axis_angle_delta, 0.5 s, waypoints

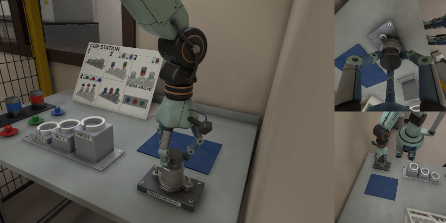R 366 -259 954, 0 0 -100, -43 90 0, 44, tips 0 -30 147, 27 17 147, -24 14 146. Camera -54 -390 1259, 86 32 -40, 36 -93 5

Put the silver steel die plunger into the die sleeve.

position: 0.0 0.0 0.0; gripper: 6.8; thumb: 0.0 -1.2 0.0; index: 1.0 0.5 0.0; middle: -1.1 0.6 0.0
